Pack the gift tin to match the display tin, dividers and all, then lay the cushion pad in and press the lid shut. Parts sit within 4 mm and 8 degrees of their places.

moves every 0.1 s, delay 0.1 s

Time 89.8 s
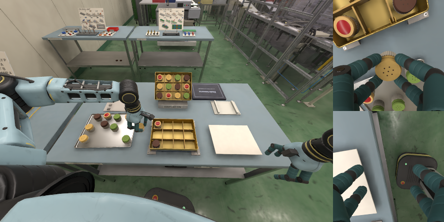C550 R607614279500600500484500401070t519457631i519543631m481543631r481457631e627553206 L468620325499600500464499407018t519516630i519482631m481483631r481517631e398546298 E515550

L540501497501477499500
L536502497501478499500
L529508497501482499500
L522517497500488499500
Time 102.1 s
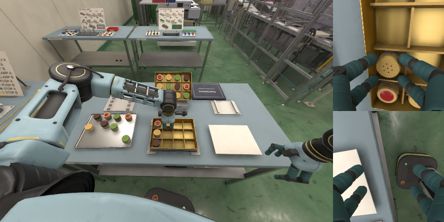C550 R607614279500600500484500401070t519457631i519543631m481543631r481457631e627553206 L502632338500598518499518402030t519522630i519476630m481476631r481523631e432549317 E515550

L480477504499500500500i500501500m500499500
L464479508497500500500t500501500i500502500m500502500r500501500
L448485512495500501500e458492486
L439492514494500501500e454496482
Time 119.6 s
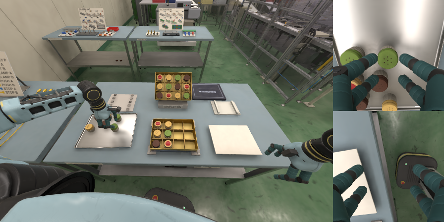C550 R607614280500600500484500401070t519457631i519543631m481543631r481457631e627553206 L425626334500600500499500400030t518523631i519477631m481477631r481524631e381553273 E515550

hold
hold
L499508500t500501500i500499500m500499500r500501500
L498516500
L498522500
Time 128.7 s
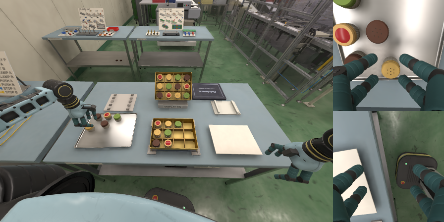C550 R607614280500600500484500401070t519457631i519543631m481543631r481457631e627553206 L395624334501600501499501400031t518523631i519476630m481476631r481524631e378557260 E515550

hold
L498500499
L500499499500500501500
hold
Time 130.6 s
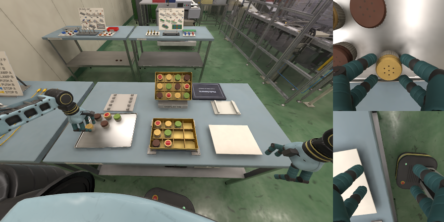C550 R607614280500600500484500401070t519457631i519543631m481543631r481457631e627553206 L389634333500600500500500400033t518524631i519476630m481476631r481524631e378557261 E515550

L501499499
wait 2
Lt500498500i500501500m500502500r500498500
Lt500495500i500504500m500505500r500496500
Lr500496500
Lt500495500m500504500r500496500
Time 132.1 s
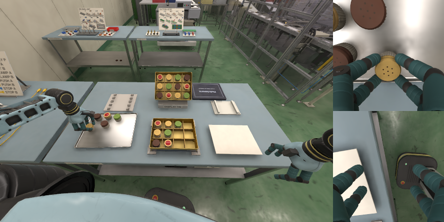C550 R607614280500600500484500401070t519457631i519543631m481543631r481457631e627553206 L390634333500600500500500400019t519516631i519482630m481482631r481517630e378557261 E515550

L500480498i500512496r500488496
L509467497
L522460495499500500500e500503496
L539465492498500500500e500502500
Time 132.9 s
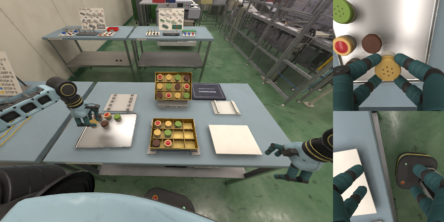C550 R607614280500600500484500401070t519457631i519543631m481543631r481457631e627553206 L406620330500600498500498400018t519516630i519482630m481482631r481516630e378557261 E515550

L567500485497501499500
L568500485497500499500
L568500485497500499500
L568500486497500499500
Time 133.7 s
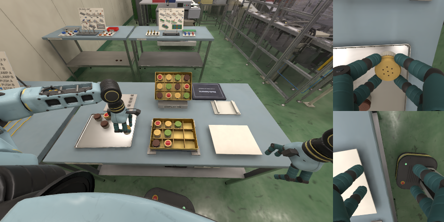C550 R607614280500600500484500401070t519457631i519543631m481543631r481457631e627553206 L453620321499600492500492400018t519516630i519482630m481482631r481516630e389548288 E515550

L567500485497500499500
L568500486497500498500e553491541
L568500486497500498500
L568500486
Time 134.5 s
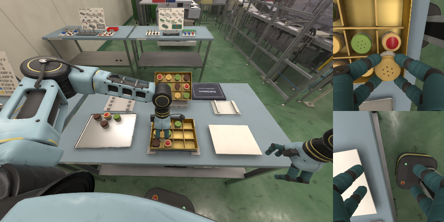C550 R607614279500600500484500401070t519457631i519543631m481543631r481457631e627553205 L499619313498599485499485401018t519516630i519482630m481482631r481516630e426544315 E515550

L545516489498499498500i501511496m501514494e545509505
Re500500501 L528525493e530515503
L513531496e516519502
L503530498e509517502
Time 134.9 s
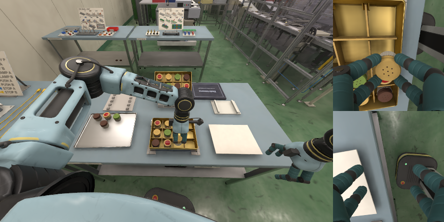C550 R607613279500600500484500401070t519457631i519543631m481543631r481457631e626553205 L516623309499598483499483402018t519516630i519482630m481482630r481516630e443546318 E515550

L499526499e505512501
L499516499e503507500
L500507499
hold
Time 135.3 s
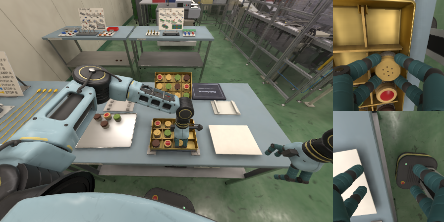C550 R607614279500600500484500401070t519457631i519543631m481543631r481457631e627553205 L517633309499598482500482402018t519516630i519482630m481482630r481516630e446552318 E515550

hold
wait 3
L498500500
hold
hold
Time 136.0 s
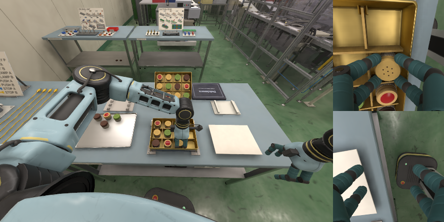C550 R607614279500600500484500401070t519457631i519543631m481543631r481457631e627553205 L517633309500598483500483402018t519516630i519482630m481482630r481516630e445552318 E515550

L498500499t499492497i501511496m501514494r501488495
Li501511496m501514494r501488495
Li501511497m501514495r501488496
Lt499493497i501510497m501513495r501490496
L499499499t500497499i501505499m501506498r501495499
Lt500501500i500499500m500499500r500501500
Lt500502500i500497500m500497500r500502500
Lt500504500i500496500m500496500r500504500
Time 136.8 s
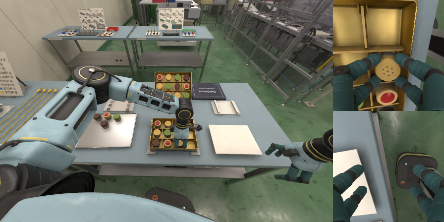C550 R607614279500600500484500401070t519457631i519543631m481543631r481457631e627553205 L517633309500598483500483402019t519517630i519481631m481481630r481517630e445552318 E515550

hold
hold
Lt500502500m500501500r500503500
Li500501500m500501500r500503500
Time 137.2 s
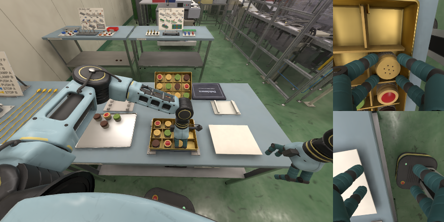C550 R607614279500600500484500401070t519457631i519543631m481543631r481457631e627553205 L517633309500598483500483402026t519520630i519478631m481477630r481519630e445552318 E515550

L499499499t500502500r500503500
L499497499
L499495499r500503501
L499492499
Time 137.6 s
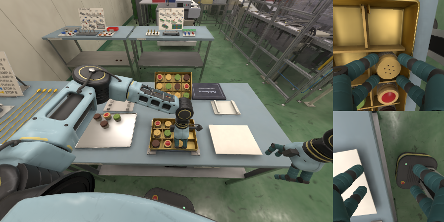C550 R607614279500600500484500401070t519457631i519543631m481543631r481457631e627553205 L517633309500598483500483402026t519521630i519478631m481478630r481521630e445552318 E515550

L495486500
L490478502t500499500
L475476506501500500500t500501500i500499500
L458480511502500500500m500499500
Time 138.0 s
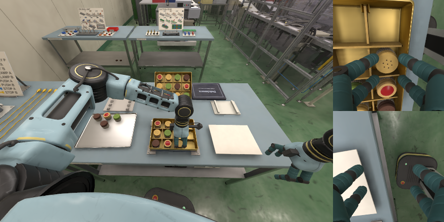C550 R607614279500600500484500401070t519457631i519543631m481543631r481457631e627553205 L516629309500599483500483401027t519521630i519478631m481478630r481523631e443550318 E515550

L444487515503500500500t499502500
L436493517t499501501i500499501m500498501e442491486
L434497518503500501500
L434500518i500499500
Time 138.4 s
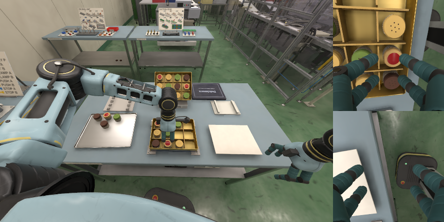C550 R607614279500600500484500401070t519457631i519543631m481543631r481457631e627553205 L499623314501599486500486401029t518523630i519478631m481478631r481523631e426546315 E515550

L434500518503500501500
L433500518503500501500e448501469
L432500518503500501500
L433500518503500501500
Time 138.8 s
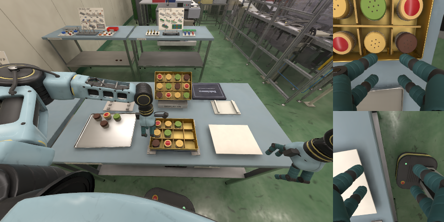C550 R607613279499600500484500401070t519457631i519543631m481543631r481457631e627553205 L477623320501599489500489401030t518523631i519477631m481476631r481523631e406545305 E515550

L433501517503501501500
L433501518503500501500
L433500518503500501500
L433500518503500501500
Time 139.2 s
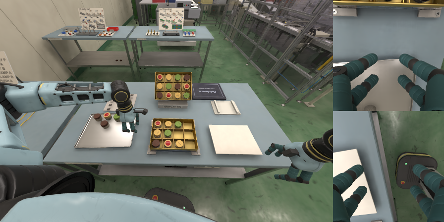C550 R607614279500600500484500401070t519457631i519543631m481543631r481457631e627553206 L454623327501600493499493400030t518523631i519477631m481476631r481523631e391548291 E515550

L433500518503500501500
L433500518503500502500
L433501518503500502500
L435501518504500501500
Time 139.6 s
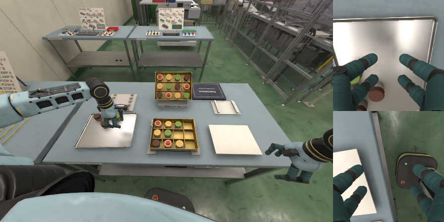C550 R607614280500600500484500401070t519457631i519543631m481543631r481457631e627553206 L432623333501600496500496400030t518523631i519477631m481476631r481523631e383552278 E515550

L444505515503500501500
L456508511
L473508506
L486504503501500501500
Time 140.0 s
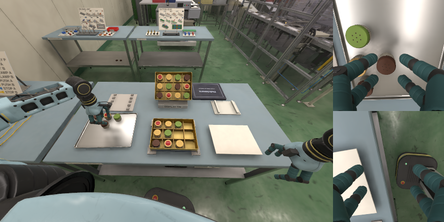C550 R607614280500600500484500401070t519457631i519543631m481543631r481457631e627553206 L412625338501600499499499400030t518523631i519477631m481476631r481523631e380554271 E515550

hold
L499500499
hold
hold
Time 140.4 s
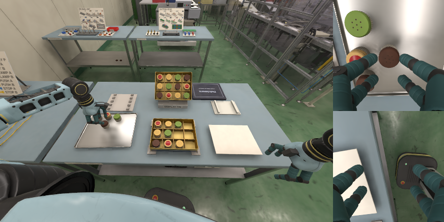C550 R607614280500600500484500401070t519457631i519543631m481543631r481457631e627553206 L408626339500600500499500400030t518523631i519477631m481476631r481523631e380554270 E515550

hold
hold
L501499499
hold
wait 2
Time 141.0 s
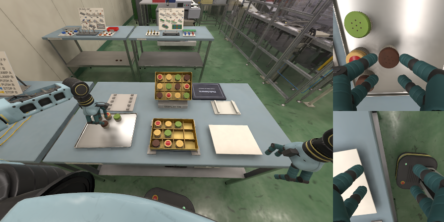C550 R607614280500600500484500401070t519457631i519543631m481543631r481457631e627553206 L409626339500600500499500400030t518523631i519477631m481476631r481523631e380554270 E515550

L501508499t500501500i500499500m500499500r500502500
L501517499
L501523499
L501522499t500501500
L500515498
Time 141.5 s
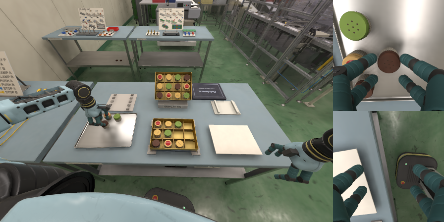C550 R607614280500600500484500401070t519457631i519543631m481543631r481457631e627553206 L409631339500600500499500400032t518524631i519476631m481476631r481524631e381554272 E515550

hold
hold
hold
hold
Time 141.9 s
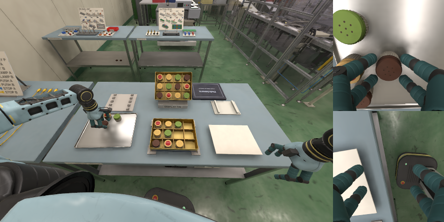C550 R607614280500600500484500401070t519457631i519543631m481543631r481457631e627553206 L409634339500600500499500400033t518525631i519476631m481475631r481525631e381554272 E515550

Lt500495500i500505500m500506500r500496500
hold
Lt500495500m500506500r500496500
Lt500495500i500504500m500506500r500496500
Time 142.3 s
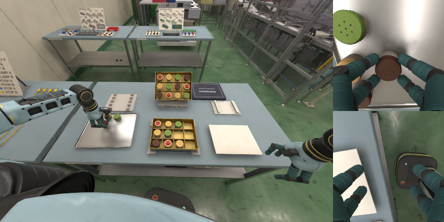C550 R607614280500600500484500401070t519457631i519543631m481543631r481457631e627553206 L409634339500600500499500400025t518520631i519479631m481480631r481522631e381554272 E515550

Lt500500499i500505500m500501499r500496500
Li500500501r500496500
Lt500496499i500503499m500505498r500498499
Lt500492498i500508497m500511497r500493498
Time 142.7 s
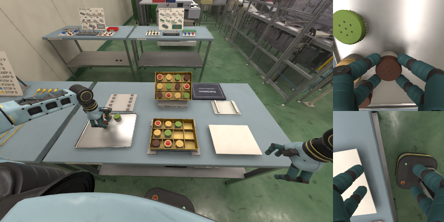C550 R607614280500600500484500401070t519457631i519543631m481543631r481457631e627553206 L409634339500600500499500400023t518520631i519481632m481481631r481519631e381554272 E515550

Lt500490497i500513495m500516495r500489496
Lr500488496
L500497499
L500487499t500491498
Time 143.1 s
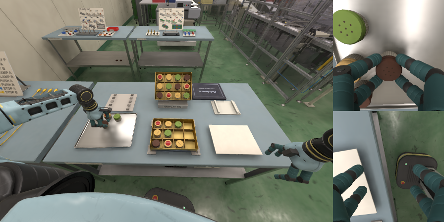C550 R607614280500600500484500401070t519457631i519543631m481543631r481457631e627553206 L409634339500600500499500400019t519518630i519483631m481483631r481518631e381554272 E515550

L503475499i500512496r500488496
L514464497t500491497
L529460495t500490497i500513495m500514495r500487495
L546469492
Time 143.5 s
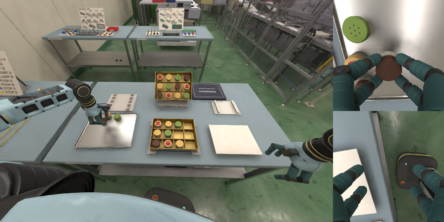C550 R607614280500600500484500401070t519457631i519543631m481543631r481457631e627553206 L412626339500600500499500400019t519517631i519483631m481483631r481518631e381554271 E515550

L559482490t499491497i500514495
Re500501500 L567493489e513489531
L569498489e518486536
L569498489
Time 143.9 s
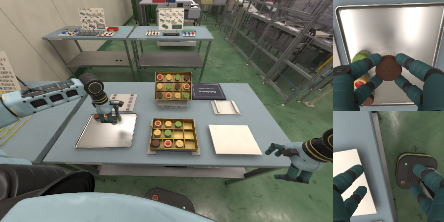C550 R607614280500600500484500401070t519457631i519543631m481543631r481457631e627553206 L432620336499600500499500400018t519517631i519483631m481483631r481517630e383552277 E515550

L569499488
L570499488
L570500488
L570500488e545489543
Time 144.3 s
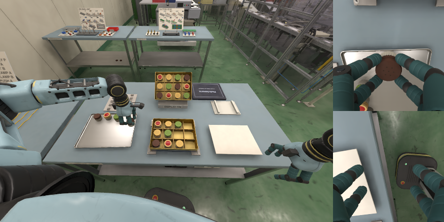C550 R607614279500600500484500401070t519457631i519543631m481543631r481457631e627553206 L456619333499600500499500400018t519517631i519483631m481483631r481517630e391547291 E515550

L570500488e548489540
L569500488e553491537
L569500488e556495533
L569500488e560498529
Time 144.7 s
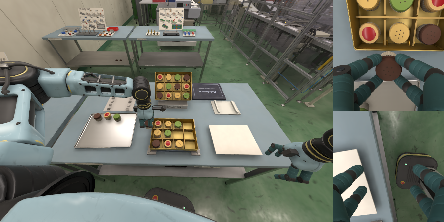C550 R607614279500600500484500401070t519457631i519543631m481543631r481457631e627553205 L480620329499600500499500400018t519517631i519483631m481483631r481517630e407543306 E515550

L570500488e562499524
L569500488
L566502489
L555510490
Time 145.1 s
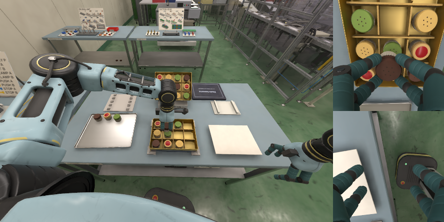C550 R607614279500600500484500401070t519457631i519543631m481543631r481457631e627553205 L503620326499600499499499400018t519517631i519483631m481483631r481517630e429543315 E515550

L540520492
L522529495
L509533498
L501530500e508514501
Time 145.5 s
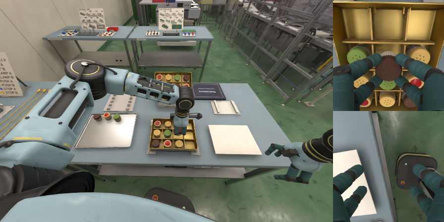C550 R607614279500600500484500401070t519457631i519543631m481543631r481457631e626554205 L517627324499600499499499400018t519517631i519483631m481483631r481517630e444547318 E515550

L499523500e506510501
L499513499e504505501
Le502503499
L499501499
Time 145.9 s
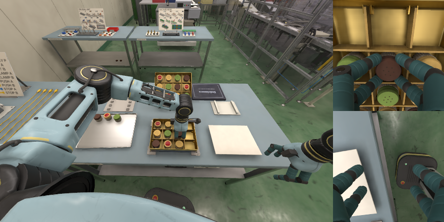C550 R607615279500600500484500401070t519457631i519543631m481543631r481457631e627553205 L517635324500600500499500400018t519517631i519483631m481483631r481517630e446552318 E515550

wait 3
Li501514494m501514495r501487495
hold
L498499500i501514494m501514495r501487495
Li501514494m501514495r501487495
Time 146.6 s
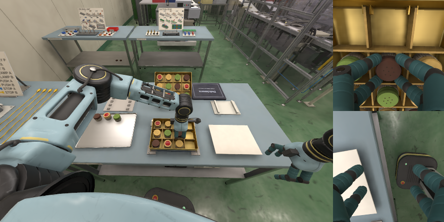C550 R607614279500600500484500401070t519457631i519543631m481543631r481457631e627554205 L517634324500600500499500400018t519517631i519483630m481483631r481517630e446551318 E515550

Li501514494m501514495r501487495
Li501514495m501514495r501487495
Li501514495m501514495r501487495
Li501514495m501514495r501487495
Lt500496499i501507498m501507498r501494498
Lt500501500i500501500m500501500r500501500
Lt500502500i500498500m500498500r500502500
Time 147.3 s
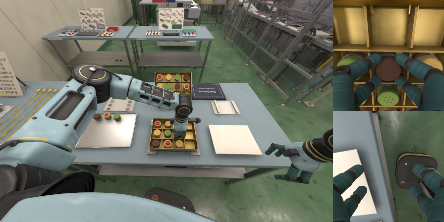C550 R607614279500600500484500401070t519457631i519543631m481543631r481457631e627554205 L517634324500600500499500400019t519518631i519482631m481483631r481518630e446551318 E515550

Lt500504500i500496500m500496500r500504500
Lm500496500
hold
Lt500501500m500497500
